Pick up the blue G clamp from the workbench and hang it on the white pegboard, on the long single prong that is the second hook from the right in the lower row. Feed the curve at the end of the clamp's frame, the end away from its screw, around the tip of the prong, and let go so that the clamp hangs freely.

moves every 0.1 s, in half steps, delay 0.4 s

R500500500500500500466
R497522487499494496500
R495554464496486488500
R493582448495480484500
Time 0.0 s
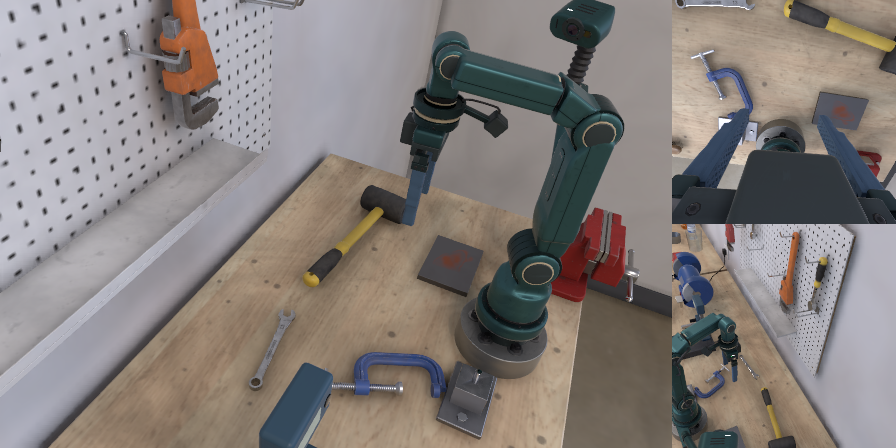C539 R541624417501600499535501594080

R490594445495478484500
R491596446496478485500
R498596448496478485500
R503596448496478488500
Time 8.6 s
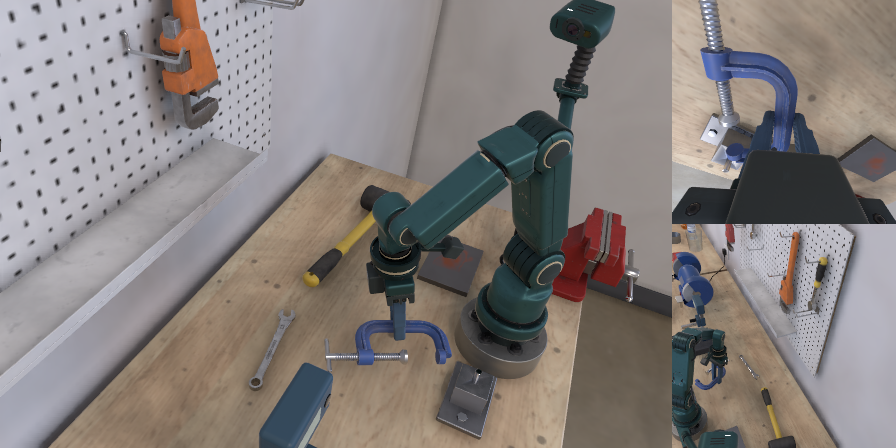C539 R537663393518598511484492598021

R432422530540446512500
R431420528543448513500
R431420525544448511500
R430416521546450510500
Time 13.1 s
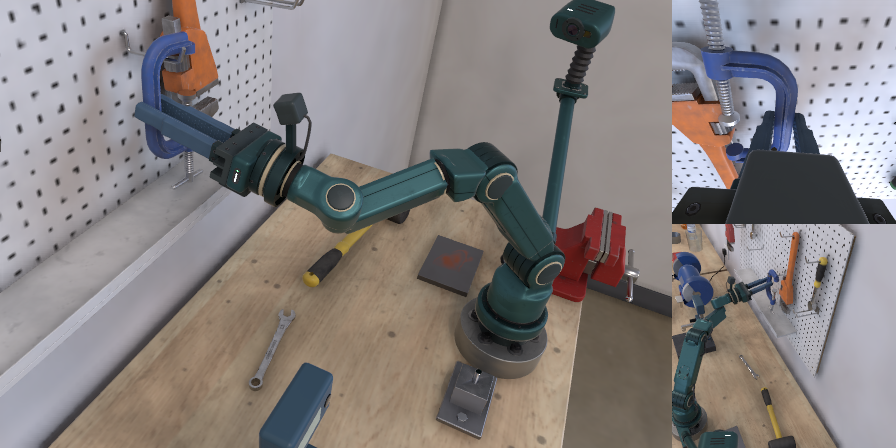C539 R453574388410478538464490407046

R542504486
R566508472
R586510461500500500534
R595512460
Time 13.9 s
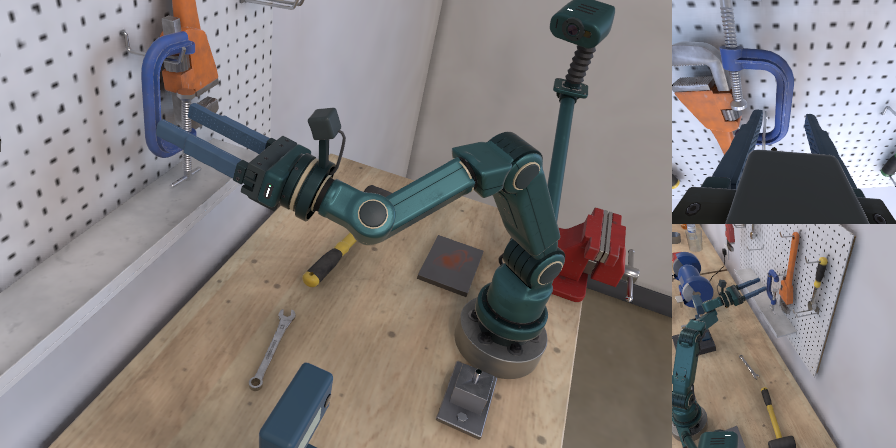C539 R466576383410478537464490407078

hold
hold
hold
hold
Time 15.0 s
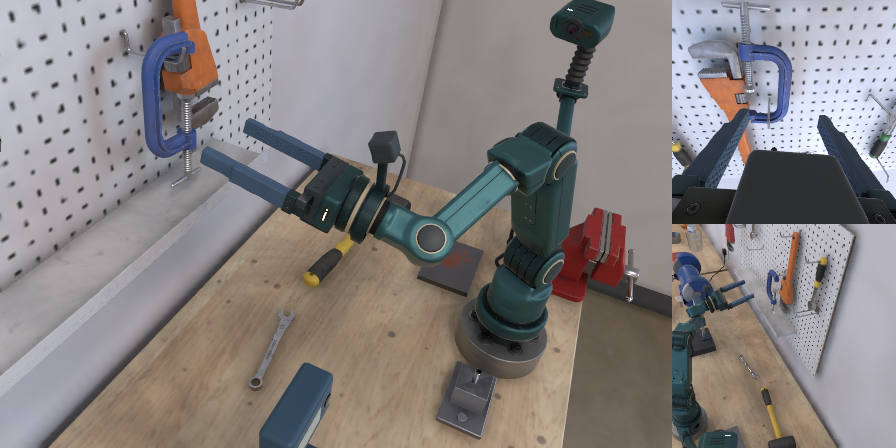C539 R476577379410478537464490407080

done
